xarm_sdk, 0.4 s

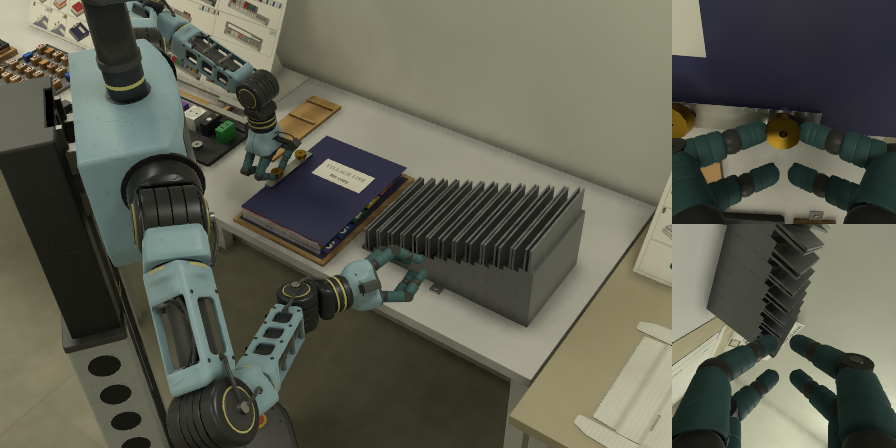R 442 -180 170, 96 23 -14, -5 65 76, 9, tips 19 -13 131, 19 13 131, -19 13 131, -19 -13 131. L 285 305 48, 0 0 -100, -76 -65 0, 20, tips 19 17 109, 19 -19 109, -19 -11 106, -19 11 106. Base. Camera 105 -1153 1211, 16 72 -67, 96 -27 -7
right.set_servo_cartesian([442.2, -180.3, 170.2, 100.3, 39.3, 110.1])
right.set_gripper_position(70)
right.move_thumb(18.5, -12.6, 130.9)
right.move_index(18.6, 12.8, 130.8)
right.move_middle(-18.6, 13.0, 130.8)
right.move_ring(-18.6, -12.9, 131.1)
left.set_servo_cartesian([284.8, 304.6, 48.5, 179.9, 0.0, -49.2])
left.set_gripper_position(149)
left.move_thumb(18.6, 17.2, 109.0)
left.move_index(18.6, -18.5, 108.9)
left.move_middle(-18.6, -11.2, 105.7)
left.move_ring(-18.6, 11.0, 105.7)
base.move(0.0, 0.0, 0.0)

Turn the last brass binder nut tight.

right.set_servo_cartesian([442.6, -180.7, 170.0, 100.3, 39.3, 110.1])
right.set_gripper_position(69)
right.move_thumb(18.5, -12.1, 130.5)
right.move_index(18.6, 12.2, 130.8)
right.move_middle(-18.6, 13.1, 130.8)
right.move_ring(-18.6, -12.3, 130.7)
left.set_servo_cartesian([303.5, 307.9, 47.8, 179.8, -0.2, -109.6])
left.set_gripper_position(35)
left.move_thumb(18.6, 12.3, 106.4)
left.move_index(18.6, -10.5, 104.9)
left.move_middle(-18.6, -11.1, 105.8)
left.move_ring(-18.6, 10.9, 105.8)
base.move(0.2, 0.0, 0.0)
